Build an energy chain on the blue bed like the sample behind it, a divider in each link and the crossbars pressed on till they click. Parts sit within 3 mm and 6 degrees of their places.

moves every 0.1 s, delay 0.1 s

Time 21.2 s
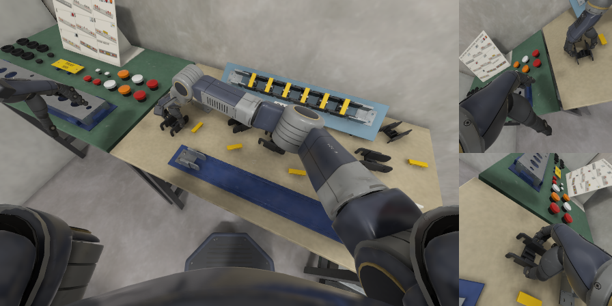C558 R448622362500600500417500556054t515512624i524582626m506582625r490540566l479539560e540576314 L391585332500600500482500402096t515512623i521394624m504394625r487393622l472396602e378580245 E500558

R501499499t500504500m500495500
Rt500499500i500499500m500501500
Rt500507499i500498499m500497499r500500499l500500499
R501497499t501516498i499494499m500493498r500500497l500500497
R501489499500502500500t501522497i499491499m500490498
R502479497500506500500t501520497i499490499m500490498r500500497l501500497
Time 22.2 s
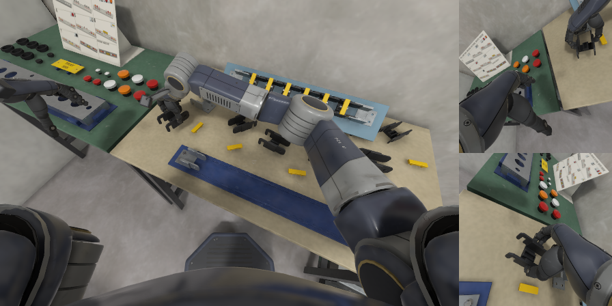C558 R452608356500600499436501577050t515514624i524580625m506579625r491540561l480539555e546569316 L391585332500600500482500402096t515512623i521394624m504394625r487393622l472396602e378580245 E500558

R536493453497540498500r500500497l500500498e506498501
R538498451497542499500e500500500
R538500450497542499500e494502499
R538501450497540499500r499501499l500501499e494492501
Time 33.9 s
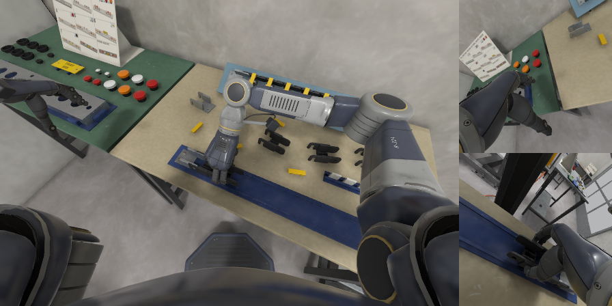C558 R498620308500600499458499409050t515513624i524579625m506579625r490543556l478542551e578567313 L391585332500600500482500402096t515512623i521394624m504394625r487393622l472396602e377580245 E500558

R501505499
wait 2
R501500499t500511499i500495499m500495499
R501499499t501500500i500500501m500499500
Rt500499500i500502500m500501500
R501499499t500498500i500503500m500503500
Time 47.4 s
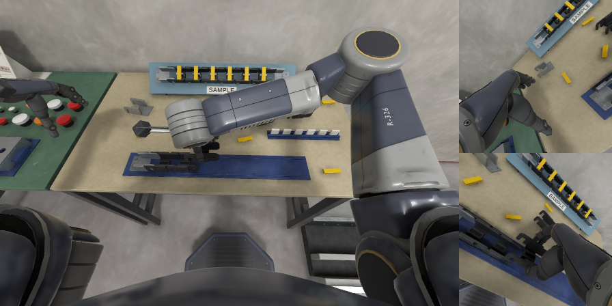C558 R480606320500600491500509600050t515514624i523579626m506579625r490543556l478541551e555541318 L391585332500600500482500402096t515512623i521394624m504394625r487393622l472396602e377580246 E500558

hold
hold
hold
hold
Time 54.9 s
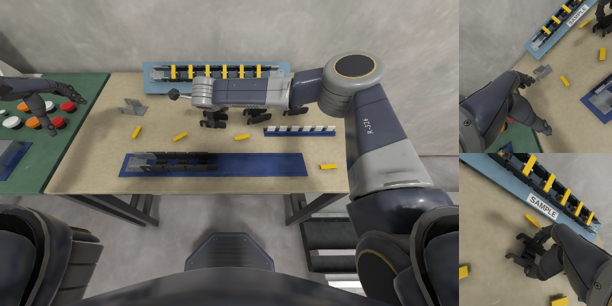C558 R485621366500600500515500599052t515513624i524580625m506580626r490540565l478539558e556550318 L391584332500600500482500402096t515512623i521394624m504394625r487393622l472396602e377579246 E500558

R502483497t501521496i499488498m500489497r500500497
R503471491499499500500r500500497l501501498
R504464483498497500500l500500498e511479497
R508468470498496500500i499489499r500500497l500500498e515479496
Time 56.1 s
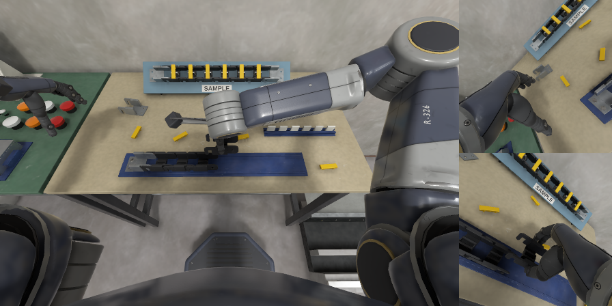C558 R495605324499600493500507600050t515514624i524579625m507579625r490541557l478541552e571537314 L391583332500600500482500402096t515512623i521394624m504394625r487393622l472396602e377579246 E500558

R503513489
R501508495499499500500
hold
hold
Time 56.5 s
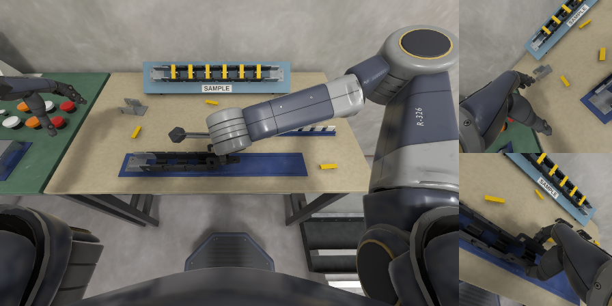C558 R496609319499600492499508600050t515514624i524579625m507579625r490543556l478542551e571539315 L391583332500600500482500402096t515512623i521394624m504394625r487393622l472396602e377579246 E500558

hold
R501501500500500501500
R501503500500501502500
R501504499
R501503499500500501500
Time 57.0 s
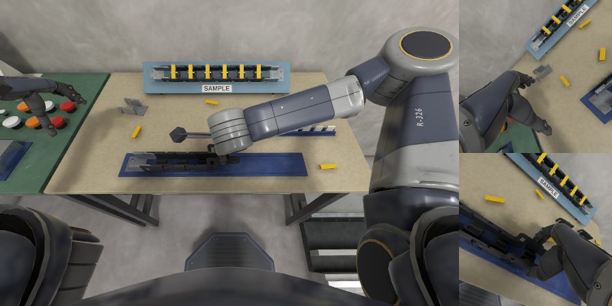C558 R496610319498600491500509600050t515514624i524579625m507579625r490543556l478542551e572540315 L391583332500600500482500402096t515512623i521394624m504394625r487393622l472396602e377579246 E500558

hold
R501501498501500500500
R501502497503500500500
R501504496505500500500
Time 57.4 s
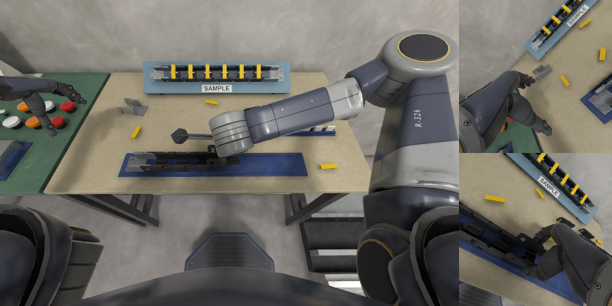C558 R496611319497600492499508600050t515514624i524579625m507579625r490543556l478542551e572541315 L391583332500600500482500402096t515512623i521394624m504394625r487393622l472396602e377579246 E500558

R501506497506500500500e493499502
R501508498505500500500e493500502
R501510499503500500500e495504502
R501512499e496507502
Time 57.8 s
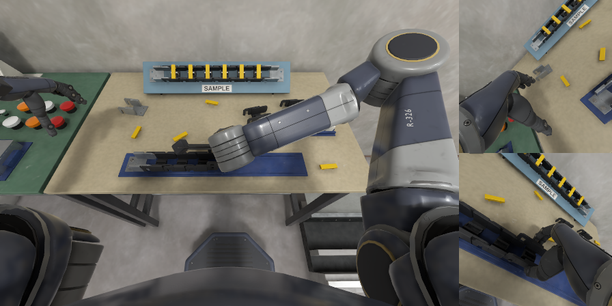C558 R496614319497600499499501600050t515514624i524579625m507579625r490543556l478542551e569541316 L391583332500600500482500402096t515512623i521394624m504394625r487393622l472396602e377579246 E500558

R501511499
R501509499
R501507499
R501504499
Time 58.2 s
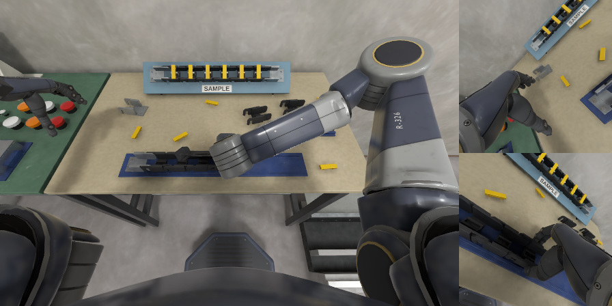C558 R496619319498600500499500600050t515514624i524579625m507579625r490543556l478542551e567544316 L391584332500600500482500402096t515512623i521394624m504394625r487393622l472396602e377579246 E500558

R501502499
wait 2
R501500499t501511499i500495499m499495499
R501499499t500501500i500500501m500499500
Rt500499500i500502500m500501500
R501499499t500498500i500503500m500503500
Rt500497500i500504500m500504500
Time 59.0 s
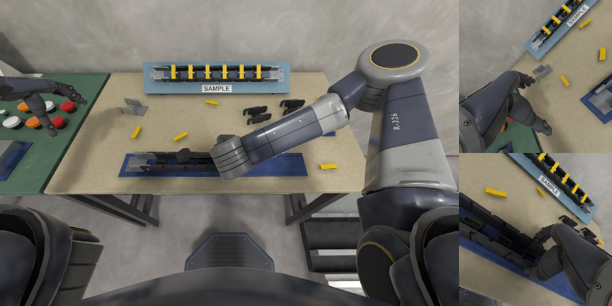C558 R496620319498600500499500600054t515511624i524581626m506581625r490543556l478542551e567545316 L391584332500600500482500402096t515512623i521394624m504394625r487393622l472396602e377579246 E500558

Rt500495500i500505500m500505500r500499502l500499501
Rt500496500r500497504l501498505
R501498499t500498500r500499505l500499503
R501492499r500499503l501498505
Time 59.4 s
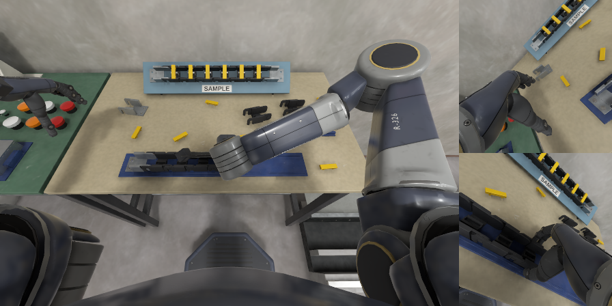C558 R496620319498600500499500600063t515507624i524586626m506586625r490542558l478541553e567545316 L391584332500600500482500402096t515512623i521394624m504394625r487393622l472396602e377579246 E500558

R502484501r500500502l500500503
R506476508500498500500r500500502e516484494
R512472518500497500500r500500502l500500502e526479489
R520478531500496500500r500500502e536484485
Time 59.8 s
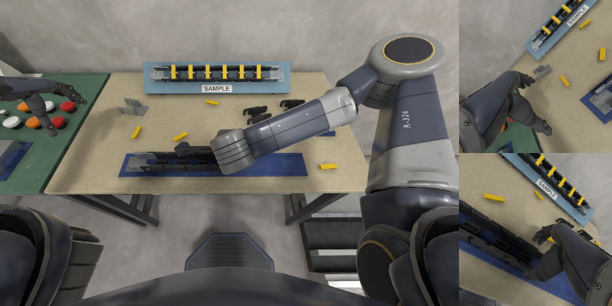C558 R497613320498600500498500600064t515507624i524586626m507586625r490541562l478540557e571541315 L391584332500600500482500402096t515512623i521394624m504394625r487393622l472396602e377579246 E500558

R526489541500494500500r500500502e541494483
R529496545500493500500r500500502e539499482
R529499545500493500500r500500502l501499501e532502483
R528499545501493499500e527503485
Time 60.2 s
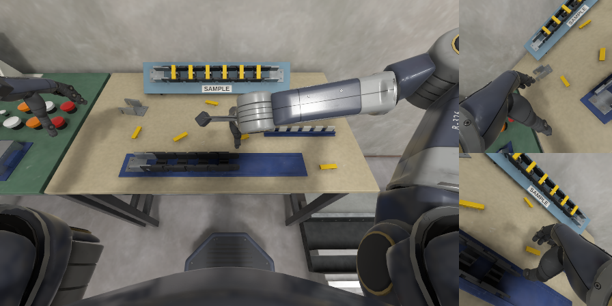C558 R506608337498600500490500599064t515507624i524586626m506586625r490541564l478540559e587537308 L391584332500600500482500402096t515512623i521394624m504394625r487393622l472396602e377579246 E500558

R528499545501493499500r500499501e521505488
R529500545501493500500e517507490
R528501544501494500500e511508494
R525503538501495499500e506511498
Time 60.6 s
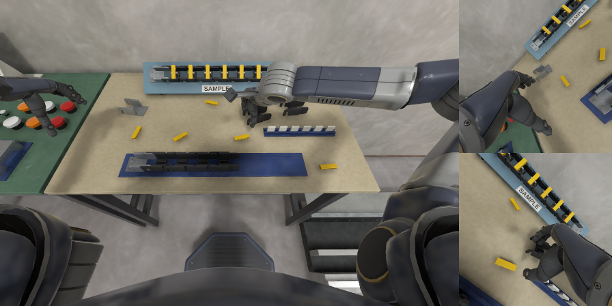C558 R519608358499600500479500598064t515507624i524586626m506586625r490540566l479539560e597538302 L391584332500600500482500402096t515512623i521394624m504394625r487393622l472396602e377579246 E500558

R520506531500496499500e503510500
R513509519
R506510509501499500500
R502506502
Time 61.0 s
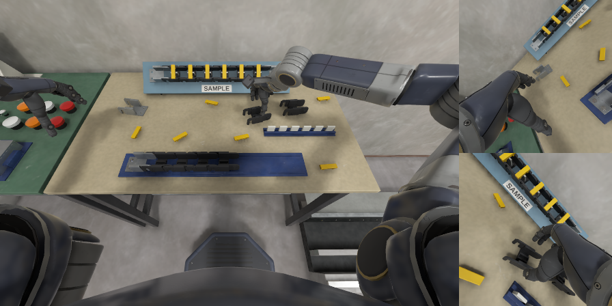C558 R527611372500600499474501596064t515507624i524586626m506586625r490540566l479539560e598543302 L391583332500600500482500402096t515512623i521394624m504394625r487393622l472396602e377579246 E500558

R502502499
hold
hold
hold
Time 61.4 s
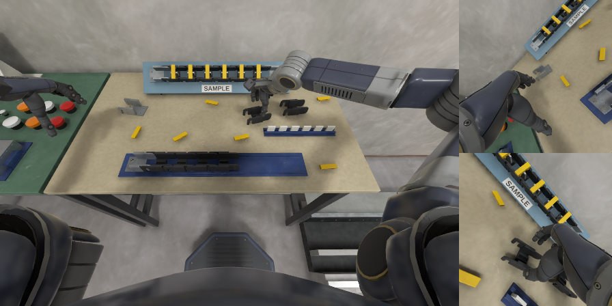C558 R528612372500600500473500596064t515507624i524586626m506586625r490540566l479539560e598544302 L391583332500600500482500402096t515512623i521394624m504394625r487393622l472396602e377579246 E500558

hold
R500499499
hold
hold
R500500499
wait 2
R502505499
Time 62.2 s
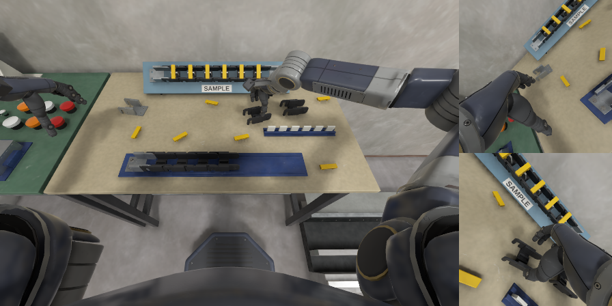C558 R527612372500600500473500596064t515507624i524586626m506586625r490540566l479539560e598544302 L391583332500600500482500402096t515512623i521394624m504394625r487393622l472396602e377579246 E500558

R502512499
R502516499
R501516499
R501512499
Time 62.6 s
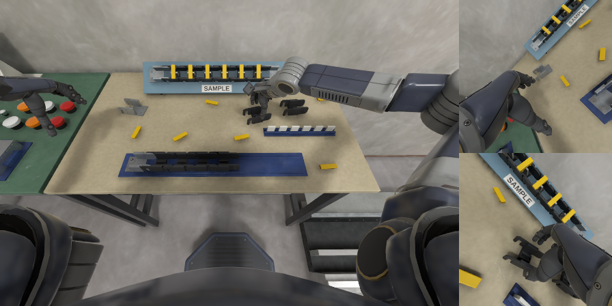C558 R528617372500600500473500596064t515507624i524586626m506586625r490540566l479539560e598547303 L391583332500600500482500402096t515512623i521394624m504394625r487393622l472396602e377579246 E500558

R501508499e499502501
R500504498
hold
hold
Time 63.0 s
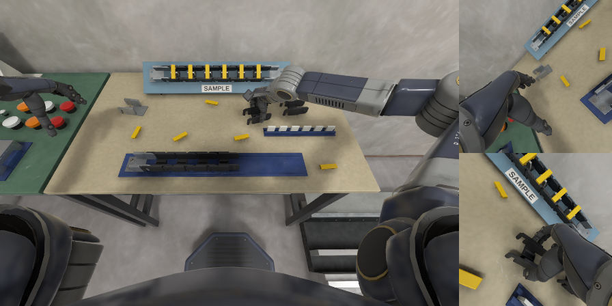C558 R528621372500600500473500596064t515507624i524586626m506586625r490540566l479539560e598548303 L391583332500600500482500402096t515512623i521394624m504394625r487393622l472396602e377579246 E500558

hold
R501500500t500505500i500496500m500495500
R501501500
Rt500505500i500495500m500495500
R501500499t500505500i500495500m500495500
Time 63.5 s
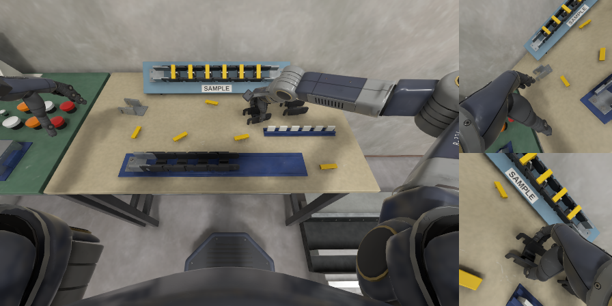C558 R528621372500600500473500596055t515511624i524582626m506582625r490540566l479539560e598549303 L391583332500600500482500402096t515512623i521394624m504394625r487393622l472396602e377579246 E500558

Ri500495500m500495500
Rt500499500i499500500m499500500
Rt501508499i499497499m500497499r500500499l500500499
R501498499t501516498i499494499m500494498r500500497l500500498
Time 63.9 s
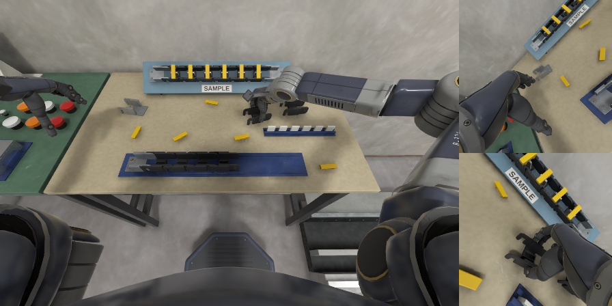C558 R528621372500600500473500596053t515512624i523580625m506580625r490540566l479539559e598549303 L391583332500600500482500402096t515512623i521394624m504394625r487393622l472396602e377579246 E500558

R501490499t501522497i500490499m500491498l501500497
R500480497t501520497m500491498r500500497
R497469488499502500500t501521497i499489499m500489498r500500497l501501497e500480497
R495462477498505500500r500500497e501472494
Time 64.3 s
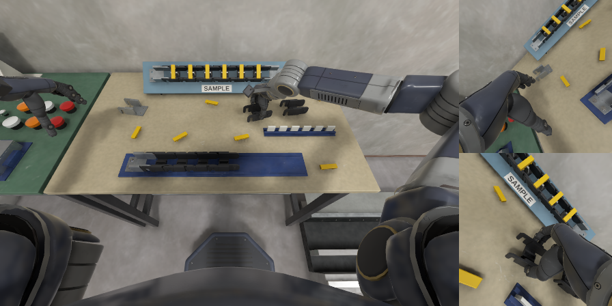C558 R527615371500600500474500596051t515514624i524580625m507580625r490540562l479539557e598547302 L391583332500600500482500402096t515512623i521394624m504394625r487393622l472396602e377579246 E500558

R490468462498507500500r500500497l500500498e501474493
R486482450498507499500r500500497l500500498e499480495
R485492445497508499500e497484498
R485498443497509500500e492491503
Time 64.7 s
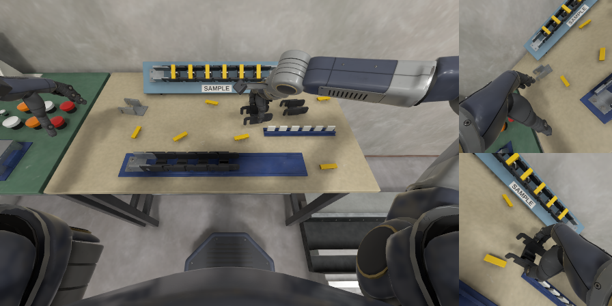C558 R523604354500600497484503599050t515513624i524579625m507579625r491540559l479540553e599535300 L391583332500600500482500402096t515512623i521394624m504394625r487393622l472396602e377579246 E500558

R485501442497508500500r499501498l500501498e491506508
R484501443497507500500
R486504449497506500500
R488507457497505500500r500502499l500501499
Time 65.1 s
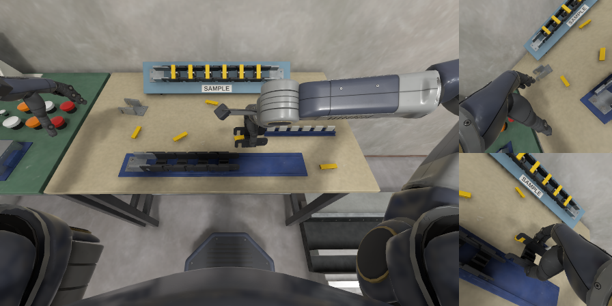C558 R516604329500600494495506600050t515513624i524579625m507579625r490541557l479541551e596535302 L391583332500600500482500402096t515512623i521394624m504394625r487393622l472396602e377579246 E500558

R492511471498503500500e484503511
R497513486
R500509495
hold
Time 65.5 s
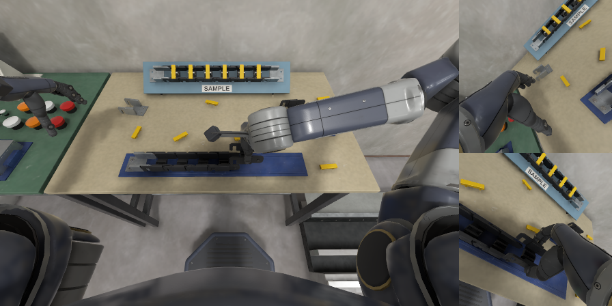C558 R513609319500600492499508600050t515513624i524579625m507579625r490542556l478541551e589536307 L391584332500600500482500402096t515512623i521394624m504394625r487393622l472396602e377579246 E500558

hold
R500499498
hold
R501501500
R501502501
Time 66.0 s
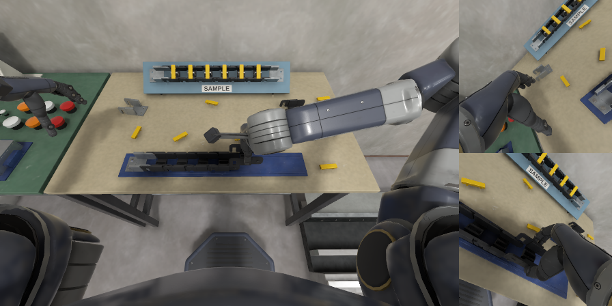C558 R513609319500600492499508600050t515513624i524579625m507579625r490542556l478541551e589537307 L391583332500600500482500402096t515512623i521394624m504394625r487393622l472396602e377579246 E500558

R501503500499500500500
R501503499
hold
R501501498501500500500
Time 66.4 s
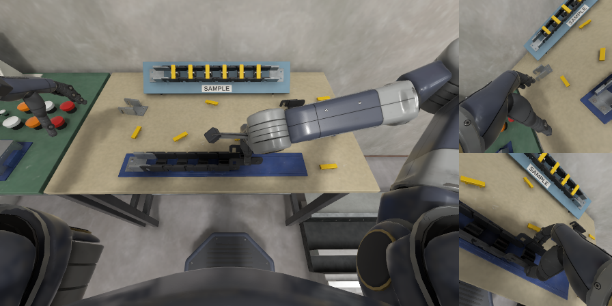C558 R513611319500600491499509600050t515513624i524579625m507579625r490542556l478541551e589538307 L391583332500600500482500402096t515512623i521394624m504394625r487393622l472396602e377579246 E500558

R501502496503500500500
R501504496505500500500
R501506497506500500500
R501508498505500500500
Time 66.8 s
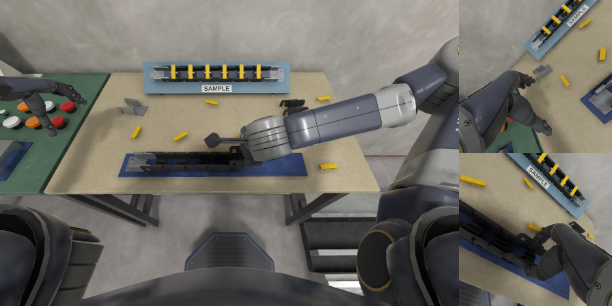C558 R513612319500600495499505600050t515513624i524579625m507579625r490542556l478541551e588538308 L391583332500600500482500402096t515512623i521394624m504394625r487393622l472396602e377579246 E500558

R501510498503500500500e495504504
R501512499e495505503
R501511499e496506502
R501509499
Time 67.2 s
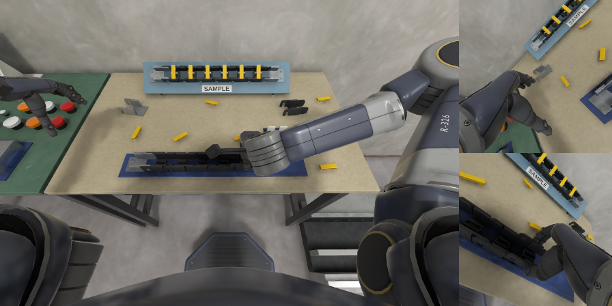C558 R513617319500600500499500600050t515513624i524579625m507579625r490542556l478541551e586541310 L391584332500600500482500402096t515512623i521394624m504394625r487393622l472396602e377579246 E500558

R501506499
R501505499
hold
hold
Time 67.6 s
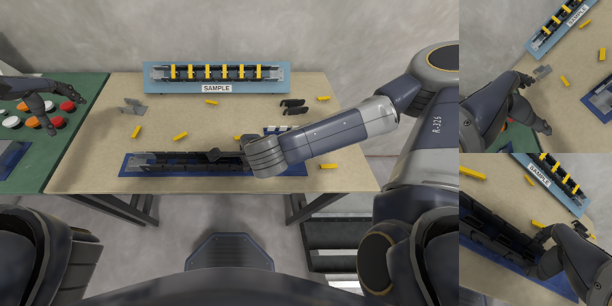C558 R513620319500600500499500600050t515513624i523579625m507579625r490542556l478541551e585542310 L391583332500600500482500402096t515512623i521394624m504394625r487393622l472396602e377579246 E500558

hold
R501499499t500516498i500493499m499492499r500501500
Rt500506500i500498500m500497500
Rt500499500i500501500m500501500r500499500
R501499499t500498500i500502500m500502500r500499500
Rt500497500i500503500m500503500
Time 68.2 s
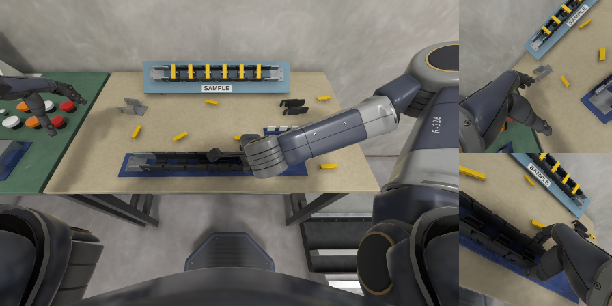C558 R513619319500600500499500600054t515511624i524580625m506580625r490542556l478541551e585542310 L391583332500600500482500402096t515512623i521394624m504394625r487393622l472396602e377579246 E500558

Rt500496500i500504500m500504500
Rt500496500i500505500m500505500r500500503l500500503
Rr500499503l500499503
R500498499t500499500r500499507l501498506
R501491499l500499504
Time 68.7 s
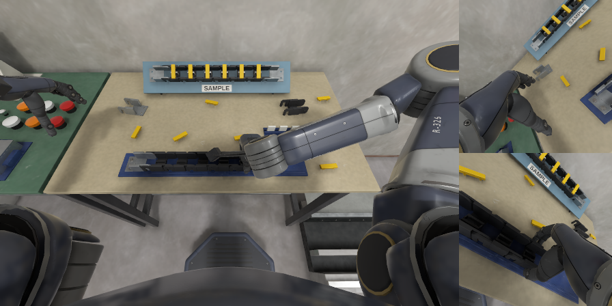C558 R513619319500600499499501600064t515507624i524586625m506586625r490541559l478541554e585542310 L391583332500600500482500402096t515512623i521394624m504394625r487393622l472396602e377579246 E500558

R503482501l500500503
R510475510r500500502l500500502e518481487
R520472522r500500502e530478477
R529480533500499500500e538486471
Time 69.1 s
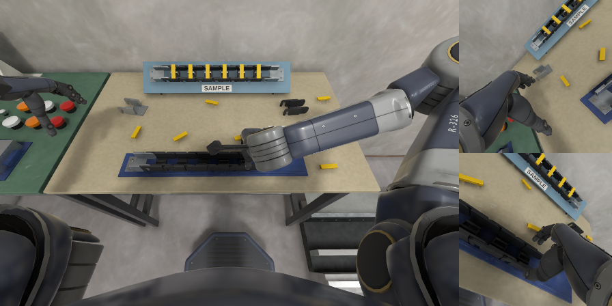C558 R516611322500600500499500600064t514507624i524586625m506586625r490541564l478540558e593535304 L391583332500600500482500402096t515512623i521394624m504394625r487393622l472396602e377579246 E500558

R536491540500498500500r500500501l501500501e541505470
R538497544501498501500e538517472
R538500544501498501500
R538500544501498500500
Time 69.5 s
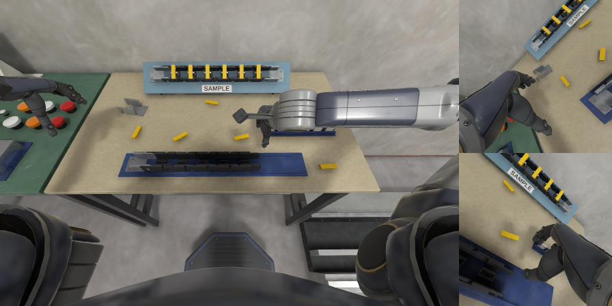C558 R529607338500600500497500600064t514507624i524586625m506586625r490541566l479540559e605538295 L391583332500600500482500402096t515512623i521394624m504394625r487393622l472396602e377579246 E500558

R538500544500498500500
R538499543500498500500e510504489
R538499543501498500500e505503494
R538500544501498500500e502507499
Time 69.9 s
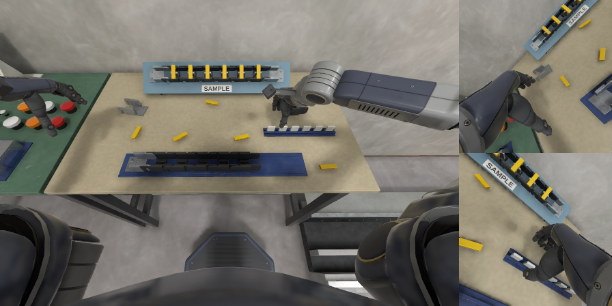C558 R545608358499600499494501600064t514507624i524586625m506586625r490541566l479540559e612541288 L391584332500600500482500402096t515512623i521394624m504394625r487393622l472396602e377579246 E500558

R538501543501498500500e499511504
R534503539
R528505532501499499500
R518509520
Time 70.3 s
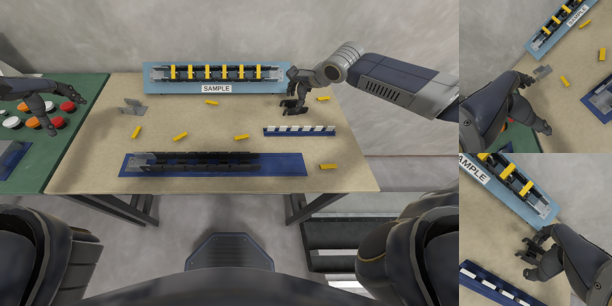C558 R561608377499600499491500600064t514507624i524586625m506586625r490541566l479540559e612545288 L391583332500600500482500402096t515512623i521394624m504394625r487393622l472396602e377579246 E500558

R509511509
R503507503
hold
hold
